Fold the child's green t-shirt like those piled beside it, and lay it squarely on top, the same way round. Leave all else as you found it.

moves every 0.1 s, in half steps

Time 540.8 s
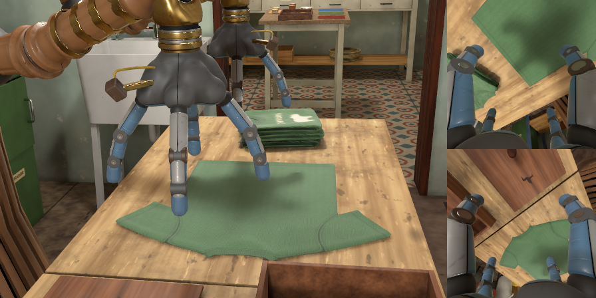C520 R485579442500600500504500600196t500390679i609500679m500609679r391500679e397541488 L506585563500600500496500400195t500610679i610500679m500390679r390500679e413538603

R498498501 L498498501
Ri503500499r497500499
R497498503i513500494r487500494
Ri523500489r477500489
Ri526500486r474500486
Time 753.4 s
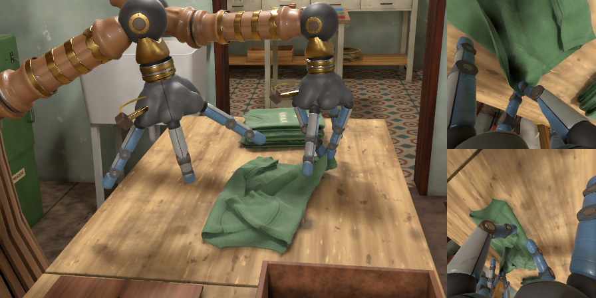C520 R480598493520598504484499599033t500473679i646500657m500526679r354500658e368566498 L554610545507600500410506544000t500505681i627500672m497490684r384500677e453536588

L466494512499484483500
L468500511498486481500
L470506511498486481500
L472508510496486480500
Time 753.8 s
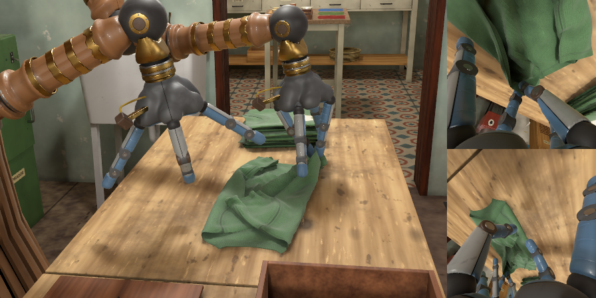C520 R480598493520598504484499599033t500473679i646500657m500526679r354500658e368566498 L548610547520598499407519533000t500505681i627500672m497491683r384500677e439548593

L472508510496488480500
L474506509495488481500
L476506509495488481500
L478508511495492481500
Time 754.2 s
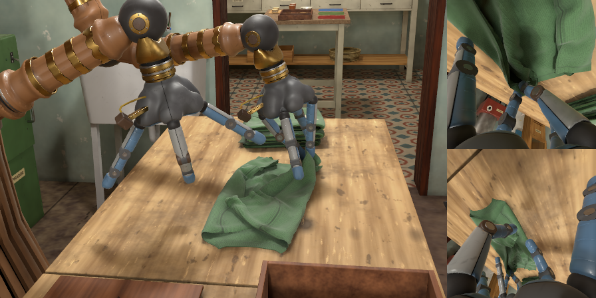C520 R480598493520598504484499599033t500473679i646500657m500526679r354500658e368566498 L542612549536593498409536522000t500505681i627500672m497491683r384500677e426555597

L479508509495494481500
L482508507496494483500
L484506506496496485500
L487506506497496487500
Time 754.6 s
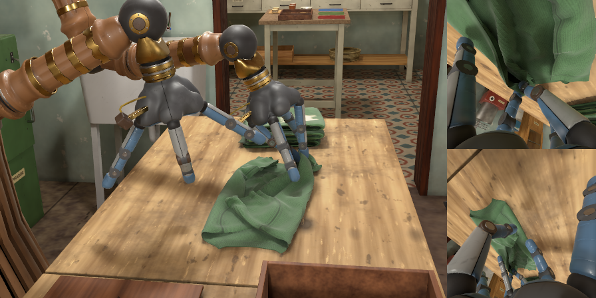C520 R480598494520598504484499599033t500473679i646500657m500526679r354500658e368566498 L539613551547588497413547517000t500505681i627500672m497491683r384500677e415560601

L488508505497496490500
L491504502498498494500
hold
hold
L498500501
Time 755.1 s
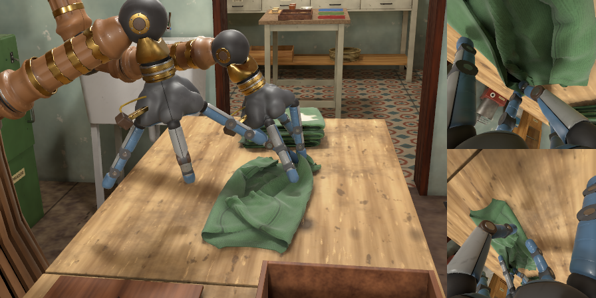C520 R480598494520598504484499599033t500473679i646500657m500526679r354500658e368566498 L538614551550586497415550515000t500505681i627500672m497491683r384500677e411561603

hold
hold
L491500502500500497500
L485500504502502496500
L483502504502502496500
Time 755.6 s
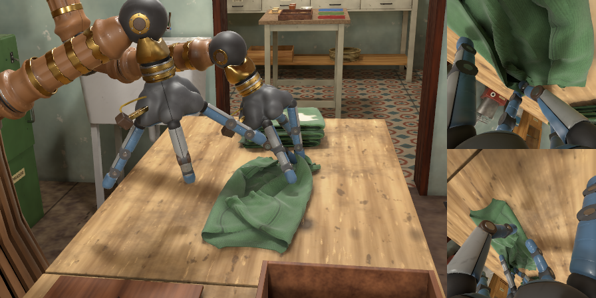C520 R480598493520598504484499599033t500473679i646500657m500526679r354500658e368566498 L537615551551586497415551516000t500505681i627500672m497491683r384500677e409562603

L483500504502502496500
L483500504502504496500
L483502504503502497500t500471480m503547466
L485498504t500483489i505500496m503534477r492500496
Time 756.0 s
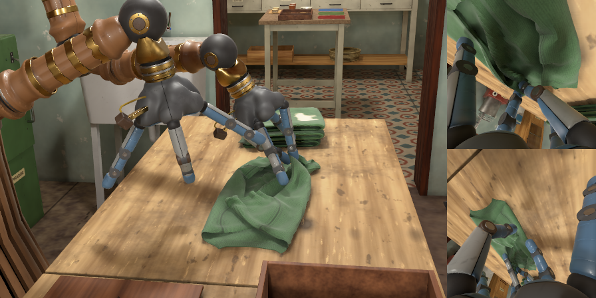C520 R480598494520598504484499599033t500473679i646500657m500526679r354500658e368566498 L533615552553585497417553519000t500505681i627500672m497491683r384500677e405563605

L484490503t500492494i514500490m503519488r480500488
L481488502t500505498i513500490m503496498r479500487
L480486501500502500500t500501498m503504495r484500489
L486480499503504503500t500507499m504499494r487500490
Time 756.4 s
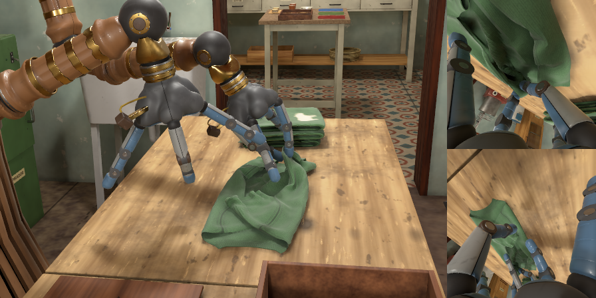C520 R480598494520598504484499599033t500473679i646500657m500526679r354500658e368566498 L530613552553585497417553519000t500508679i635500666m498489682r363500665e402564606

L490474498505508509500t500503499i506500495m503502494r491500493
L493466498507510515500t500508499m503496495r494500495
L494462499510512518500t500510500m500489500
L499464498510516518500t500514501i505500496m499484503
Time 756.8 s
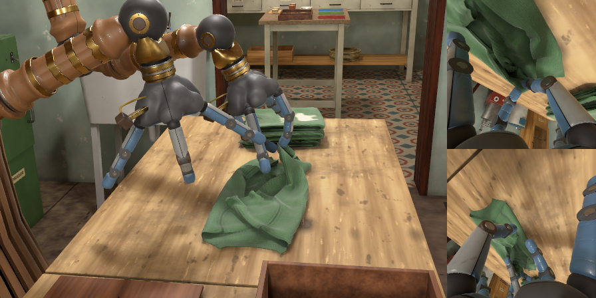C520 R480598494520598504484499599033t500473679i646500657m500526679r354500658e368566498 L528606551545589498414544528011t500517678i637500665m501486675r354500658e407562604

L502468499508518519500t500515501i505500496m499482504
L504470499507520521500i505500496m499487502
L508472501508520519500i505500496
L511476501507518518500t500502500i505500496
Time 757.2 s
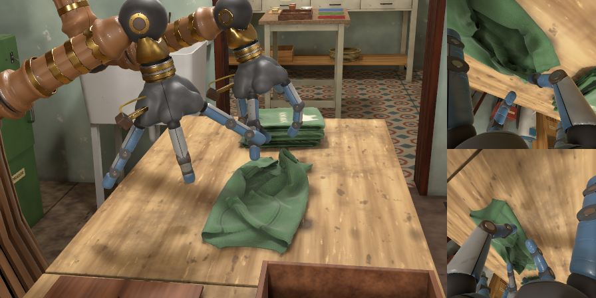C520 R480598494520598504484499599033t500473679i646500657m500526679r354500658e368566498 L529600551532595498415530543043t500531679i642500661m500469679r354500657e417559601

L513480500506518516500m500499500
L513486497504516515500
L512490498503512510500
L506494501502506506500
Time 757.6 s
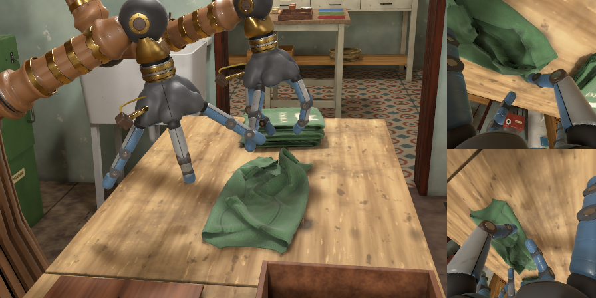C520 R480598493520598504484499599033t500473679i646500657m500526679r354500658e368566498 L531598550522597498418520554044t500532679i646500658m500468679r354500657e426555598

hold
hold
L500498500501508502500t500503500m500497500
L503498497503516503500
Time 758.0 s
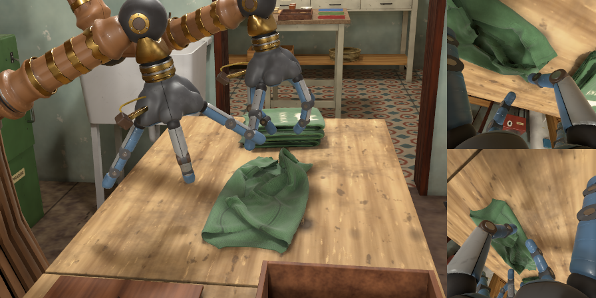C520 R480598494520598504484499599033t500473679i646500657m500526679r354500658e368566498 L532597550520598499419518556045t500532679i646500657m500468679r354500657e428555598

L506498495503518503500t500505500m500494500
L506500492501522504500t500502500m500498500
L508500491502526506500t500506500m500493500
L508500491504526505500t500502500m500497500
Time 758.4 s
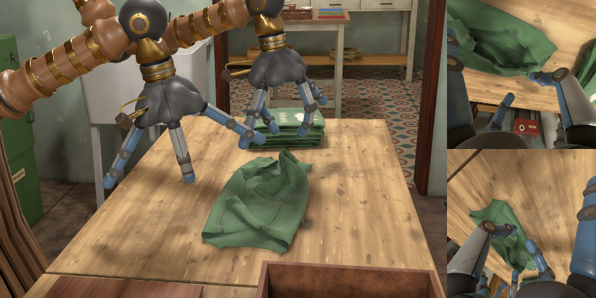C520 R480598493520598504484499599033t500473679i646500657m500526679r354500658e368566498 L534598548516599498430513570056t500538679i646500657m500462679r354500657e432552597

L510500490504528505500t500507500m500493500
L510502490504530507500t500502500m500498500
L511498491504532507500t500507500m500493500
L510498490504532507500t500502500m500497500
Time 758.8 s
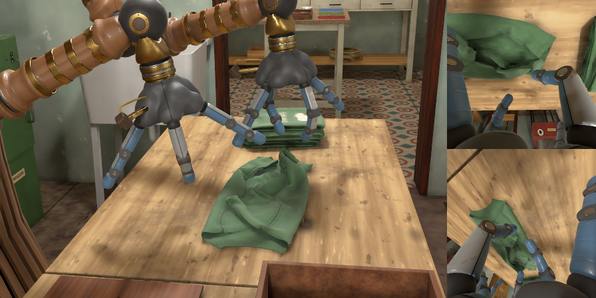C520 R480598493520598504484499599033t500473679i646500657m500526679r354500658e368566498 L536598546511599498445508583065t500543679i646500657m500457679r354500657e438549596

L510498490504534505500t500507500m500493500
L507500489505534506500t500502500m500498500
L510502490504534507500t500507500m500493500
L512504490502532506500t500502500m500498500
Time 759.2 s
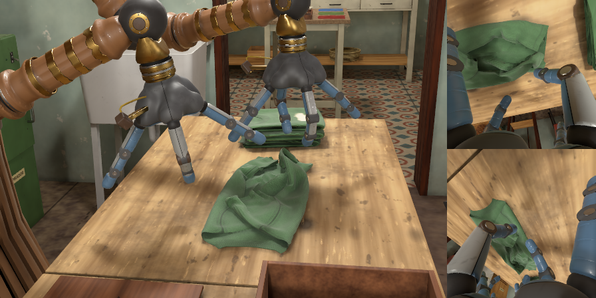C520 R480598493520598504484499599033t500473679i646500657m500526679r354500658e368566498 L538599543505600499469502595077t500549679i646500657m500452679r354500657e445544594

L512512490501532504500t500507500m500493500
L511520491501532504500t500502500m500498500
L511528494499532506500t500507500m500493500
L511532494499530506500t500502500m500498500
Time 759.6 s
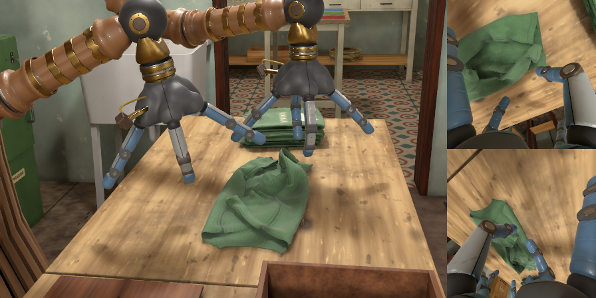C520 R480598493520598504484499599033t500473679i646500657m500526679r354500658e368566498 L541603541500600500497500600090t500555679i646500657m500446679r354500657e450540593

L506536495501530504500t500506500m500493500
L505536493501528504500t500501500m500498500
L501534494500520503500t500506500m500493500
L499528498500510503500t500502500m500498500
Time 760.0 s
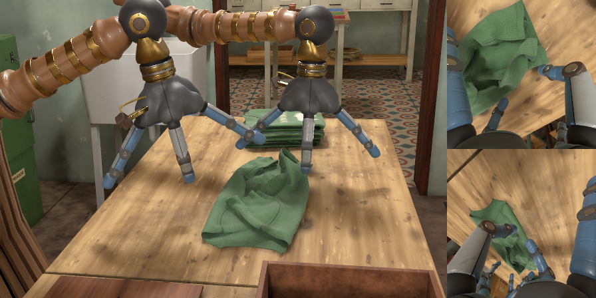C520 R480598493520598504484499599033t500473679i646500657m500526679r354500658e368565498 L542612539496600501517500598100t500560679i646500657m500440679r354500657e455535591

L497528500t500507500m500493500
L500528500500500500500t500502500m500498500
L498526501500498500500t500506500m500493500
L497522503t500502500m500497500
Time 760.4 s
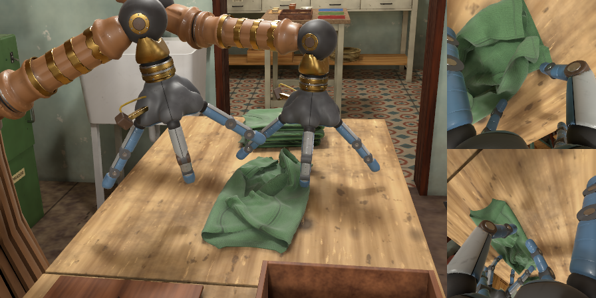C520 R480598493520598504484499599033t500473679i646500657m500526679r354500658e368565498 L543619539494600502518499598110t500565679i646500657m500435679r354500657e456533589

L497518503500500500500t500504500m500495500
L498514501
L498512501
L496512501
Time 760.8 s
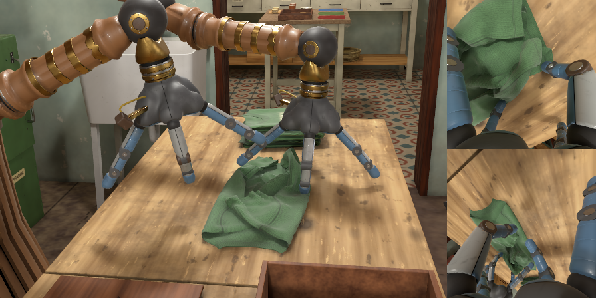C520 R480598493521598504484499599033t500473679i646500657m500526679r354500658e368565498 L543622539494600501518500598117t500569679i646500657m501432678r354500657e457532588

hold
Lm499497501
Lm499496501
hold
Lm499495501
Lt500503499m498493501
L497510505t500505499m498491501
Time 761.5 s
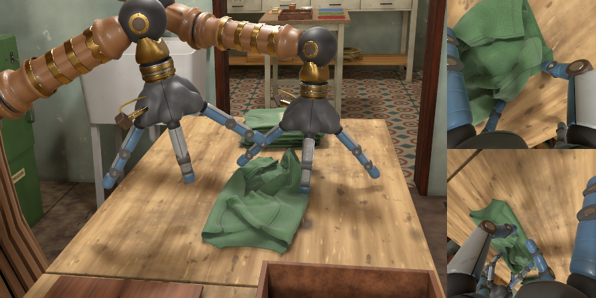C520 R480598494520598504484499599033t500473679i646500657m500526679r354500658e368566498 L543622539494600501518500598118t500570679i646500657m501432678r354500657e457532588

L498508507503502500500t500504500
L499508508t500507500m498487501
L499508508502502499500t500504501m498490502
L499508508502502499500t500509500m498485501
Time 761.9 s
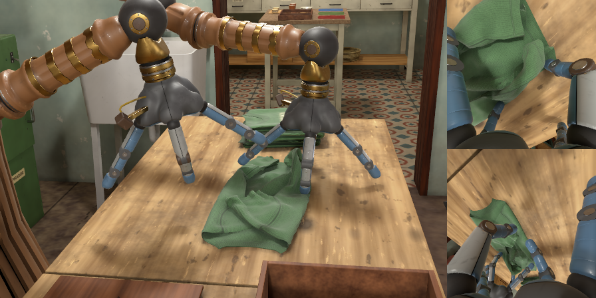C520 R480598494520598504484499599033t500473679i646500657m500526679r354500658e368566498 L543622540494600500520501598130t500575678i646500657m501425678r354500657e457532589

L499506508503502500500t500506500m498489501
L499508508503502500500t500511500m498486500
L499508506503502500500m498489500
L498506507504502499500t500510500m498487499
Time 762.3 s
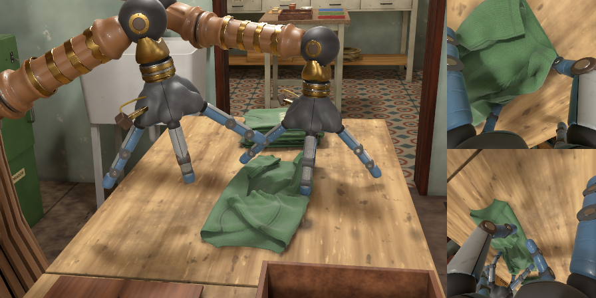C520 R480598494520598504484499599033t500473679i646500657m500526679r354500658e368566498 L544622541493600500521501598151t500584679i646500657m500413679r354500657e458532589

L499504508503504497500t500509500m498490499
L499504508t500509499m499490499
L499504508503502500500t500508499
L498504510t500509499m500492499
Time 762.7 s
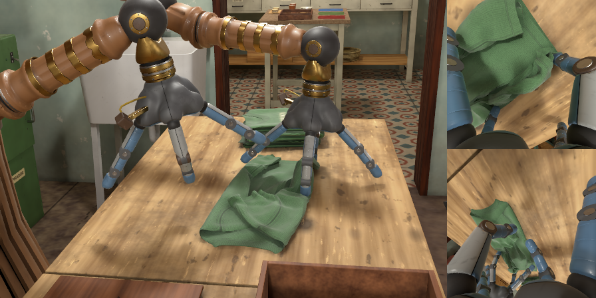C520 R480598493520598504484499599033t500473679i646500657m500526679r354500658e368566498 L545622542494600501523501597166t500591678i646500657m499406678r354500657e458532590

L499504511502502499500m500494500
Lm501497500
Lt500495501i499500501m502507502r501500501
Lt500484502i495500504m502523503r506500505
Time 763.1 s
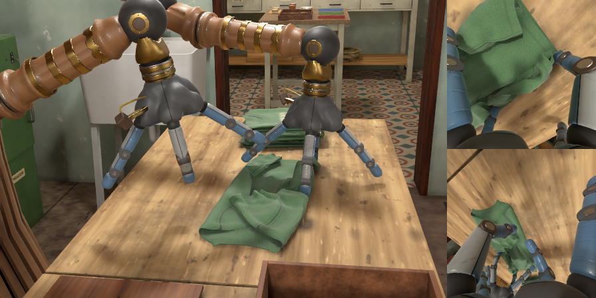C520 R480598493520598504484499599033t500473679i646500657m500526679r354500658e368566498 L545622543494600501524501597170t500593679i646500658m499403679r354500657e458532591

Lt500474500i493500506m501538501r508500506
Lt500471499i492500506m500545498r508500506
Lt500481498i492500506m500533497r508500506
L497508505503500500500t500489498i492500506m500517497r508500505
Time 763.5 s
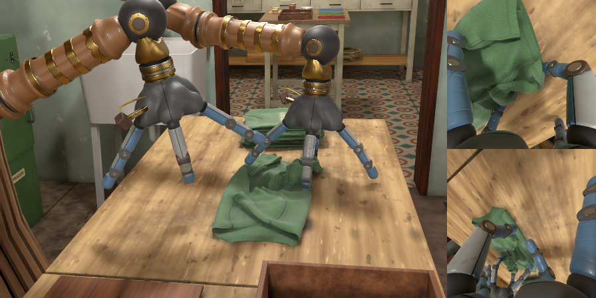C520 R480598493520598504484499599033t500473679i646500657m500526679r354500658e368566498 L545622543494600500525501597099t500563678i637500665m500443678r363500665e458532591

Lt500493499i492500505m500503499r508500505
Lt500487499i492500505m499506499r508500505
L496502501t500491500i492500505m499503500r507500504
Li492500505m499502501r506500504
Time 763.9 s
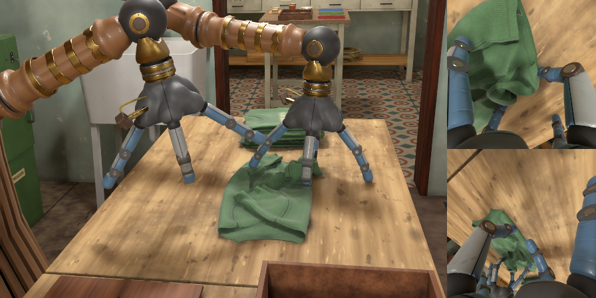C520 R480598493520598504484499599033t500473679i646500657m500526679r354500658e368566498 L545622544494600501525501597084t500552677i628500670m501448676r372500670e458532591

Lr504500503
Lt500500501i501500499m500499502r499500500
Li507500496r495500497
Li510500494r491500495
